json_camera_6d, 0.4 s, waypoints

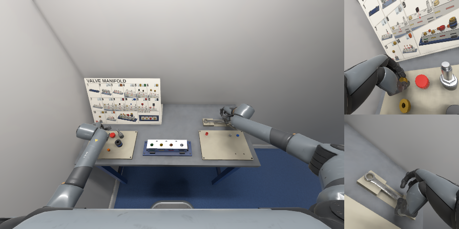R 350 28 860, 0 63 78, 0 -78 63, 16, tips 18 24 107, 26 69 109, 6 44 75, -13 40 66. L -441 124 815, 0 62 79, 50 68 -53, 11, tips 17 -34 122, 25 -61 124, 6 -63 124, -14 -42 57. Base. Head 0 52. Camera 753, 0 -62 -78
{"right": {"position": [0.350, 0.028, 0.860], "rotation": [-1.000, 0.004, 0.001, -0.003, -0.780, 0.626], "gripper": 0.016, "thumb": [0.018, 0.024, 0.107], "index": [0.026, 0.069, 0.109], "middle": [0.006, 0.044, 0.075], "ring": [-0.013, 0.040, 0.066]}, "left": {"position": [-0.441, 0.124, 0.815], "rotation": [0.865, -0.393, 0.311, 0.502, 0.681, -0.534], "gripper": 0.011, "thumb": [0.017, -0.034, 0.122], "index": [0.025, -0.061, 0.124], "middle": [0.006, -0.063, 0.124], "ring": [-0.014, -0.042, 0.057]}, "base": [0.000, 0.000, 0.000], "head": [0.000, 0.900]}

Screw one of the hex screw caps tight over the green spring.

{"right": {"position": [0.350, 0.028, 0.859], "rotation": [-1.000, 0.000, -0.002, -0.001, -0.781, 0.624], "gripper": 0.016, "thumb": [0.018, 0.024, 0.107], "index": [0.026, 0.069, 0.109], "middle": [0.006, 0.044, 0.074], "ring": [-0.013, 0.040, 0.065]}, "left": {"position": [-0.433, 0.078, 0.752], "rotation": [0.866, -0.393, 0.311, 0.501, 0.681, -0.534], "gripper": 0.000, "thumb": [0.019, -0.049, 0.117], "index": [0.024, -0.054, 0.122], "middle": [0.006, -0.054, 0.121], "ring": [-0.013, -0.042, 0.057]}, "base": [0.000, 0.000, 0.000], "head": [0.002, 0.900]}
